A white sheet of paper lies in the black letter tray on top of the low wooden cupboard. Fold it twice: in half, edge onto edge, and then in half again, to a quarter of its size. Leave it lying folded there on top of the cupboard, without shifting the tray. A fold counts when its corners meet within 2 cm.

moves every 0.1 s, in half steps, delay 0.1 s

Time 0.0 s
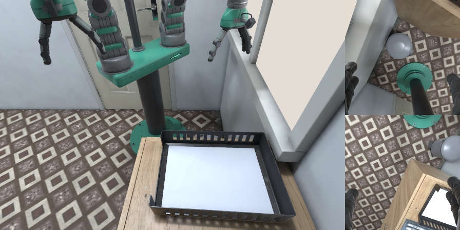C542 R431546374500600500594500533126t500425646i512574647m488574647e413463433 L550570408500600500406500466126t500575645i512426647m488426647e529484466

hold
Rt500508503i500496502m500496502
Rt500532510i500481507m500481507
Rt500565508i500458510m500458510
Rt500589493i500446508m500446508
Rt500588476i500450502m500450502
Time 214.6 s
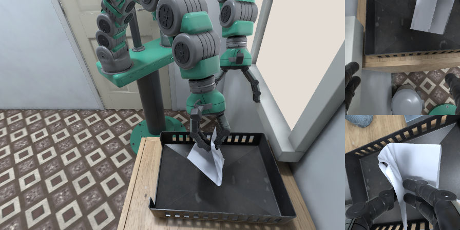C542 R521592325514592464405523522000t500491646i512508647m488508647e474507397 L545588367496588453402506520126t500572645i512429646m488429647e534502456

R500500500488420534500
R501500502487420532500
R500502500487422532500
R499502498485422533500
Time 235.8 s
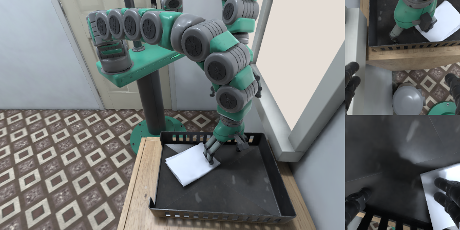C542 R536623338500600496405498468092t500445646i512554646m488554646e492536383 L548589373496588453402506520126t500572645i512429646m488429647e537500461

R507446500492496498500m500501500
R515440502488492496500m500501500
R518444503485488495500
R510462501
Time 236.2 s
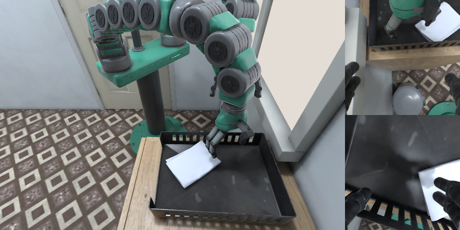C542 R538612338502600491406499465092t500445646i512554646m488553647e492528387 L548588373496588453402506520126t500572645i512429646m488429647e537500461

Re496496505
hold
R500502500
Rt500510500i500508500m500509500
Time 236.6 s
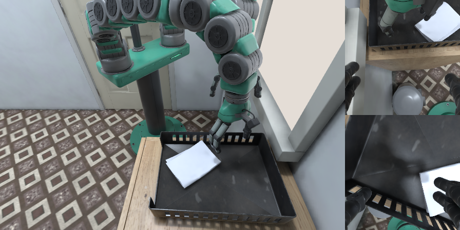C542 R539608338504599486407498462092t500445646i512554646m488554647e492524390 L548589373496588453402506520126t500572645i512429646m488429647e537500461

Rt500526500i500503502m500504501
Rt500523501i500503501m500504501
Rt500529495i500503501m500504501
Rt500528491i500505500
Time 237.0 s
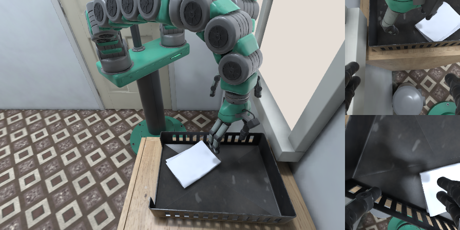C542 R539608338504599486407498462078t500464646i512558648m488559648e492524390 L548588373496588453402506520126t500572645i512429646m488429647e537500461

Rt500527489m500505500
Rt500522491i500505500m500506499
Rt500517493i500505500m500506499
Rt500515494i500505500m500506500
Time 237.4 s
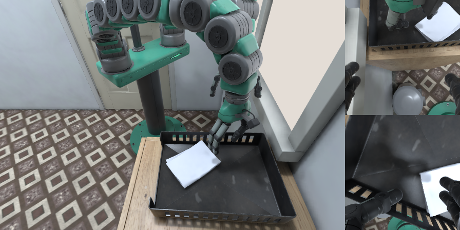C542 R539608338504599486407498462053t500494637i512563648m488564648e492524390 L548588373496588453402506520126t500572645i512429646m488429647e537500461

Rt500515494i500505500m500505500
Rt500512494i500506499m500505499
Rt500508496i500505499
hold
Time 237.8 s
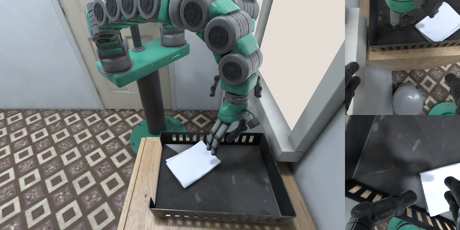C542 R539608338504599486407498462042t500512630i512570647m488572647e492524390 L548588373496588453402506520126t500572645i512429646m488429647e537500461

hold
Ri500501500
hold
hold
R499500498
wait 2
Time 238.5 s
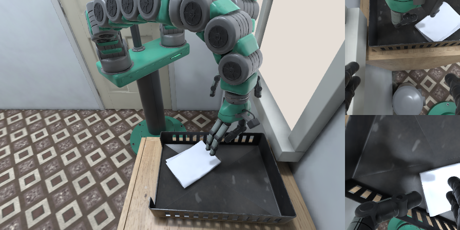C542 R539608338504599486407498462041t500516627i512574647m488574646e492524390 L548588373496588453402506520126t500572645i512429646m488429647e537500461

hold
R476520492506490501500
R452538481512482504500
R438548473516480506500
R442546475516480506500
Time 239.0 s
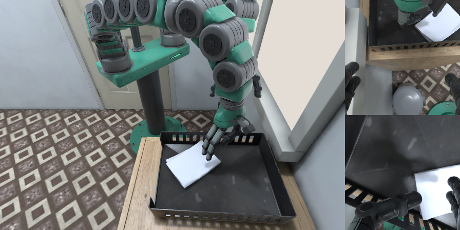C542 R535612336503600491410499456041t500516627i512574647m488574646e489527386 L548588373496588453402506520126t500572645i512429646m488429647e537500461

R459542484512486504500
R479538490506492501500e484536475
R493532497503496501500
R499524498
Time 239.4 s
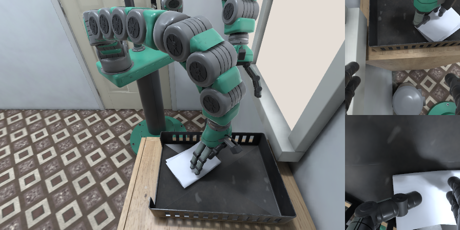C542 R526621333500600499415500447041t500516627i512574647m488574646e484535378 L548588373496588453402506520126t500572645i512429646m488429647e537500461

R512514492500492500500
R521504484500484500500
R518502491500474500500 L500500500
R510502501499464498500
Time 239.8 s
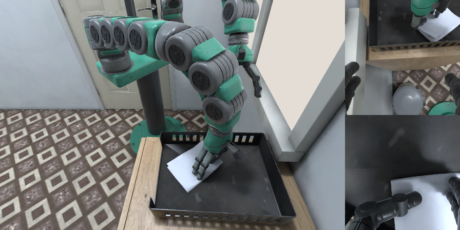C542 R528624331500600500419500442042t500516627i512575647m488574646e485541375 L548588373496588453402506520126t500572645i512429646m488429647e537500461

R504500507499460498500
R499500510500460500500e488514500
R500502514500462500500
R497502514502462499500
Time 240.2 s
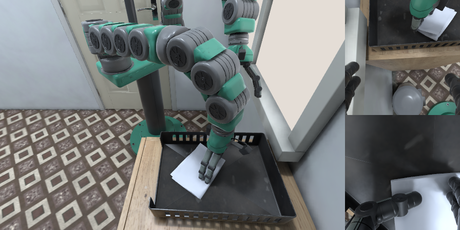C542 R529624332500600499437499422042t500516627i512575647m488574646e484544376 L548588373496588453402506520126t500572645i512429646m488429647e537500461

R498502515502462499500
R497502514500462500500
R498502515500460500500e499488510
R496500512503464501500e501482509
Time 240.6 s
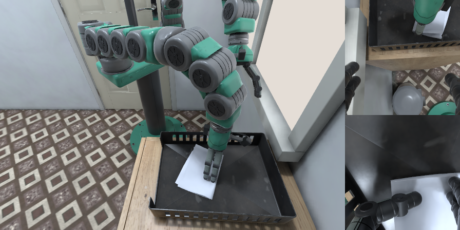C542 R529624335500600499461499408042t500516627i512575647m488574646e481545377 L548588373496588453402506520126t500572645i512429646m488429647e537500461

R499500510503476501500
hold
hold
hold
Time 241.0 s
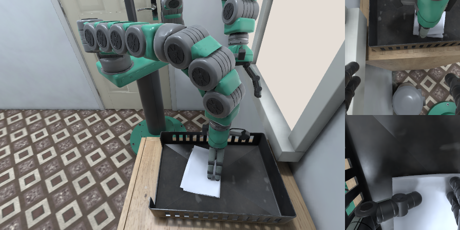C542 R528624337500600500478500402042t500516627i512576646m488574646e481543378 L548588373496588453402506520126t500572645i512429646m488429647e537500461

R500500500
R500500500500498500500
R497500499500484500500
R494500499500470500500
R492500498500464500500
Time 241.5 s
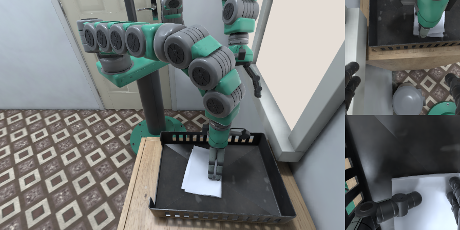C542 R528624337500600499483499402042t500516627i512575646m488574646e481543378 L548588373496588453402506520126t500572645i512429646m488429647e537500461

R492500498502464499500
R492502498503464501500
R490502499501464502500e493502497
R493500500500464500500e498488504
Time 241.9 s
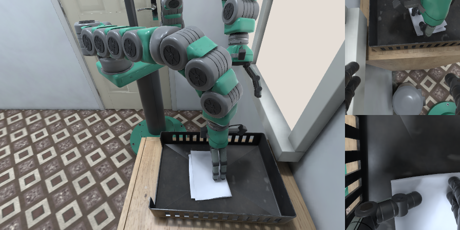C542 R526624337500600500509500400042t500516627i512574647m488574646e479546377 L548588373496588453402506520126t500572645i512429646m488429647e537500461

R494500499500464500500e496494500
R493502500500464500500
R493502500500464500500
R493500500500464500500e494498499
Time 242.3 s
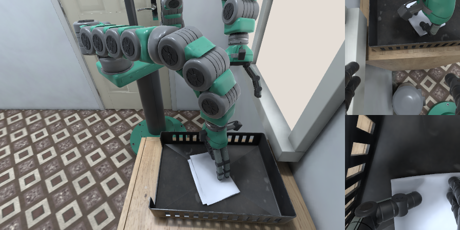C542 R525624337500600499535499406042t500516627i512575647m488574646e477545378 L548588373496588453402506520126t500572645i512429646m488429647e537500461

R494500499500464500500e500486500
R492500498500464500500e497492499
R492500498501464502500
R492500498501464502500
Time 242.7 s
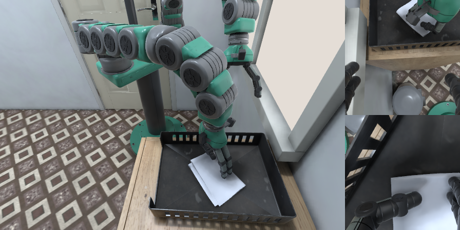C542 R523624336501600499558499419042t500516627i512575647m488574646e476544378 L548588373496588453402506520126t500572645i512429646m488429647e537500461

R493500500500464500500e494498499
R492500498500464500500e497486502
R494500499500466500500e497492499
R496500500500480500500
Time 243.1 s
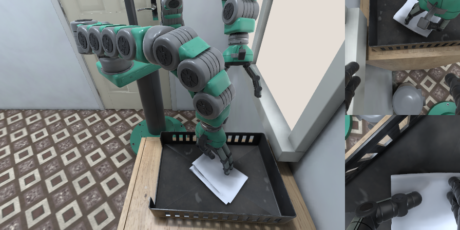C542 R522624336500600499578499437042t500516627i512575647m488574646e475544378 L548588373496588453402506520126t500572645i512429646m488429647e537500461

R497500499
hold
hold
R497470499499500498500
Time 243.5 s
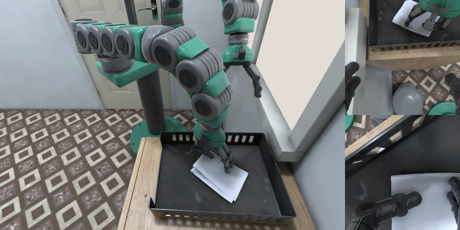C542 R521624336501600500583499444042t500516627i512575647m488574646e474544378 L548588373496588453402506520126t500572645i512429646m488429647e537500461

R494444499498498497500
R490448499492498488500e465456520
R487470501490500480500e453454534
R482488502489500479500e456458542
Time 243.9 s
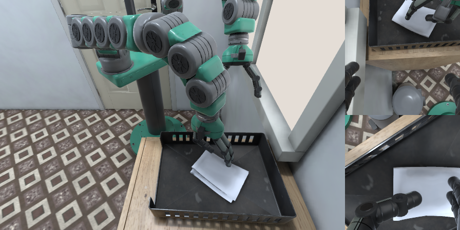C542 R520615336506600496583492445042t500516627i512574647m488574646e471538380 L548588373496588453402506520126t500572645i512429646m488429647e537500461

R490496506492498484500e478462544
R489498505492500488500e498462546
R488496500492502488500e508462547
R487498499492502488500e517466546 L500500500
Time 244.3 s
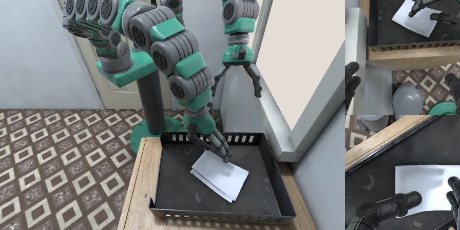C542 R518614336518598490582480446041t500516627i512574647m488574646e466529389 L548588373496588453402506520126t500572645i512429646m488429647e537500461

R490494499491500489500e526470548
R491494501490500488500e530472552
R487494499487500483500e534478557
R484498501485502481500e530486554
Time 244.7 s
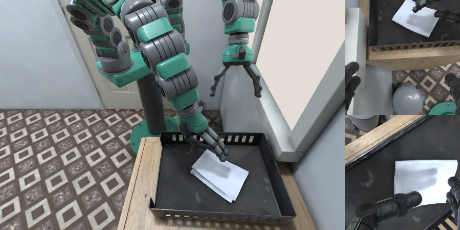C542 R515613336528595484579468447041t500516627i512574647m488574646e469523398 L548588373496588453402506520126t500572645i512429646m488429647e537500461

R484498501483502480500e525496550
R485504502482500479500e522504545
R484508501481500477500e517508534
R485510502481500474500e508508521
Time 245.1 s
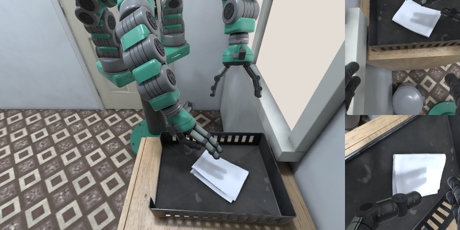C542 R512613335544586472571448452041t500516627i512574647m488574646e474522408 L548588373496588453402506520126t500572645i512429646m488429647e537500461

R486512504481500474500e502508506
R484518505481500474500e492514495
R484522505480500472500e487524487
R483522504481500470500e481532477
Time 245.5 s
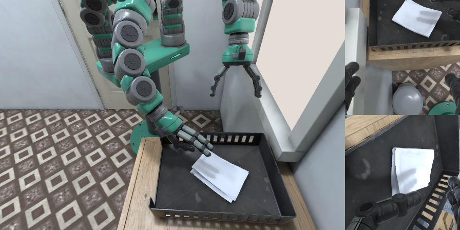C542 R508614334559570460558429460041t500516627i512574647m488574646e473524410 L548588373496588453402506520126t500572645i512429646m488429647e537500461

R482520502482500471500e476536473
R492508498488498484500e483524480
R497504499e492510491
Re498500497
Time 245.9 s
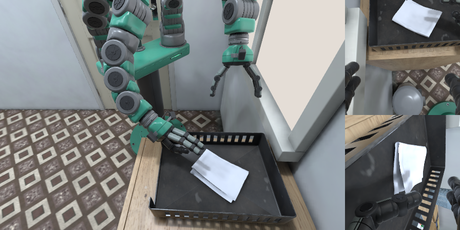C542 R505617334569555453546417469041t500516627i512574647m488574646e470530406 L548588373496588453402506520126t500572645i512429646m488429647e537500461

R503502501502500499500
hold
Rt500492508i500499499m500497500
Rt500475517i500493502m500490503
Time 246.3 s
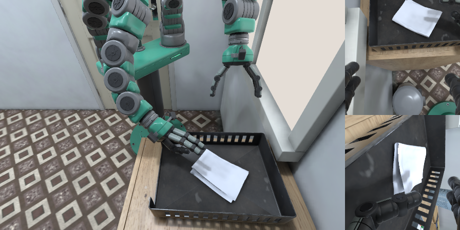C542 R505617334569555453545417469041t500516627i512574647m488574646e469530405 L548588373496588453402506520126t500572645i512429646m488429647e537500461

Ri500480505m500480505
Rt500478510i500480505m500480505
Rt500483504i500482503m500482503
Ri500488501m500487501
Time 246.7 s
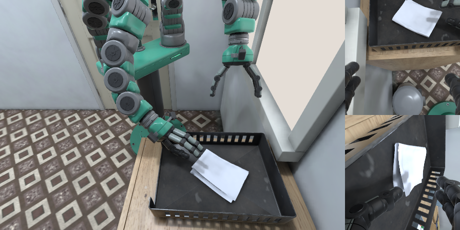C542 R505617334569555454545417469049t500490644i512556651m488555651e469530405 L548588373496588453402506520126t500572645i512429646m488429647e537500461

Ri500490500m500491500
Ri500491499m500492499
Ri500493499m500493499
Ri500493498m500494498
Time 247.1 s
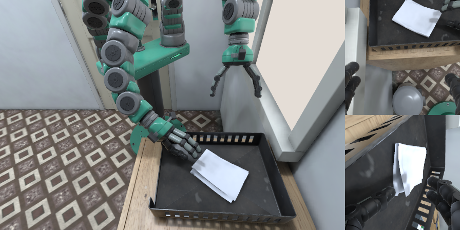C542 R505617334569555454545417469046t500481645i512544651m488543651e469530405 L548588373496588453402506520126t500572645i512429646m488429647e537500461

Ri500493498m500494498
Ri500494498m500494498
Ri500494498m500494498
Ri500494498m500494498 L500500496499502498500
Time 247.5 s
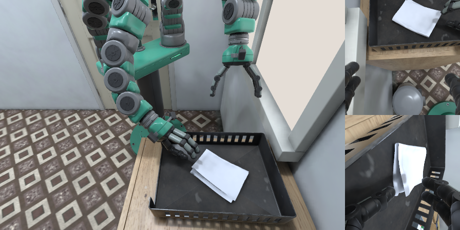C542 R505617334569555454545417469038t500481645i512536649m488536649e469530405 L548588373496588453402506520126t500572645i512429646m488429647e537500461

Rm500496498 L496500474495510489500
R503500498500502500500 L491498452492518479500
R505500497500504500500 L489498438489522476500
R506500498501504502500 L491498437489522476500
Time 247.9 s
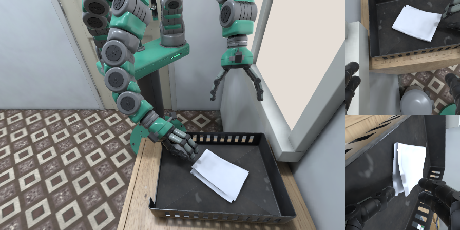C542 R505617334569555453545417468033t500481645i512531647m488531647e470530405 L547588366500587450405516528126t500572645i512429646m488429647e534501458

R503500498501504502500 L491496437488524474500
R505500497 L489496438487524473500
R505500497500504500500 L489500438486524474500
R505500497501504502500 L491500437487524475500
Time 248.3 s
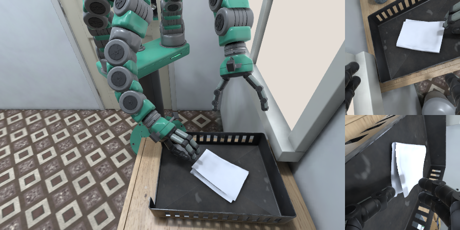C542 R506617333567556451545417467033t500481645i512531647m488531647e471530406 L545588353506582443416535542126t500572645i512429646m488429647e529506451

R503500498501504502500 L493498436487524475500
R502500496 L494500438487522475500
R502500496501504502500 L496518438490514480500
R505500497 L501536438494508490500
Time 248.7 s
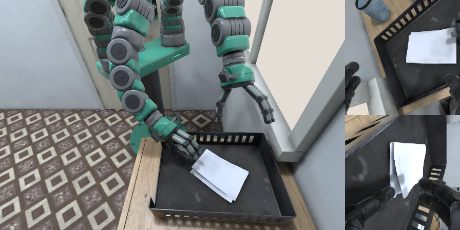C542 R507617333566557450545418465033t500481645i512531647m488531647e472529407 L544588339509576436431551551126t500572645i512429646m488429647e525513444

R506500498500504500500 L504542438495504496500
R505500497500504500500 L506552442
R505500497501504502500 L507550444
R505500497 L508556442
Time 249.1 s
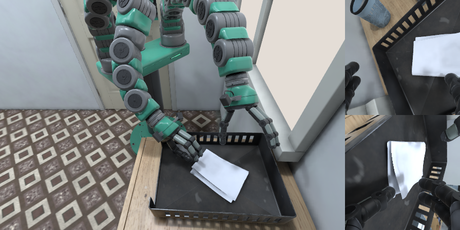C542 R508617332564557448544418464033t500481645i512531647m488531647e473529407 L544598327510575435434554552126t500572645i512429646m488429647e523527433

R503500498501502502500 L508552445
R502502496501504502500 L507552451
R503502498 L504546469
R503500498500504500500 L502540485
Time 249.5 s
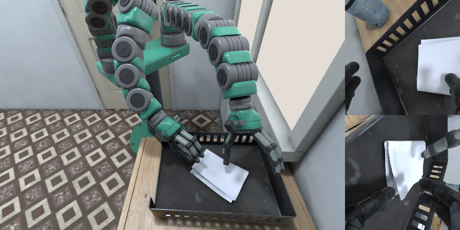C542 R509617331562558447544419462033t500481645i512531647m488531647e474528408 L546608316510575435434554552126t500572645i512429646m488429647e523547424

R505500497500504500500 L501526494
R505500497501504502500 L502524499
L500516500
hold
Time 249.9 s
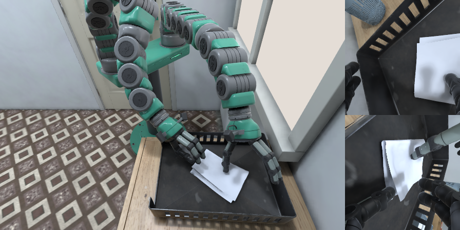C542 R510617331560559446544419461033t500481645i512531647m488531647e475528408 L546614315510574434434555551126t500572645i512429646m488429647e523553422

hold
hold
R499500498
R495502492500506500500
R491504482500510500500
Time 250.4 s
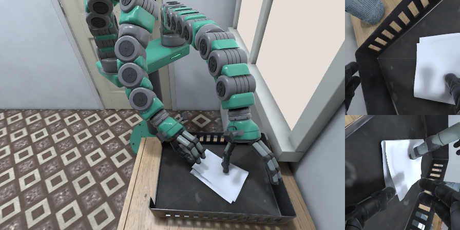C542 R510617330560559446544419461033t500481645i512531647m488531647e476528408 L546614315510574434434555551126t500572645i512429646m488429647e523554422

R495504482500510500500
R500504486498508501500
R506500491
R511498495
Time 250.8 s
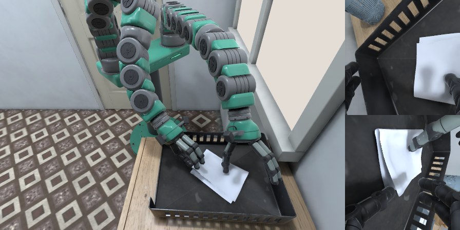C542 R509618327556559442541419458033t500481645i512531647m488531647e476529407 L546614315510574434434554551126t500572645i512429646m488429647e523554422

R515498498
R516498499
R514496500
R513496501
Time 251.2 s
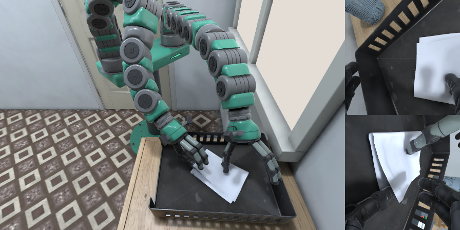C542 R512618326556559442541419458033t500481645i512531647m488531647e478529408 L546614315510574434434554551126t500572645i512429646m488429647e523554422

R514496500
R514498500
hold
hold
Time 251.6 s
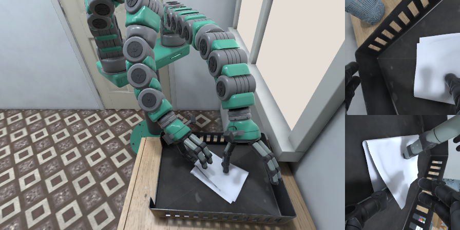C542 R515617327556559441541419458033t500481645i512531647m488531647e479528408 L546614315510574434434554551126t500572645i512429646m488429647e523554422

hold
Ri500488500m500490501
Ri500484497m500485498
Ri500484497m500485498
Ri500484496m500484496
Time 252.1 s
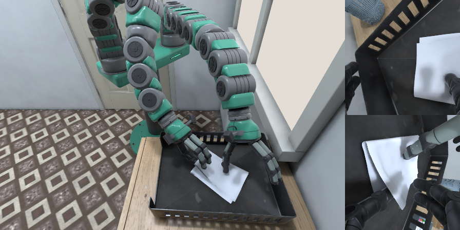C542 R515617327556558441541419458023t500481645i512520646m488522646e479528408 L546614315510574434434554551126t500572645i512429646m488429647e523554422

Ri500486497m500486497
Ri500487496m500486496
Ri500489496m500488496
hold
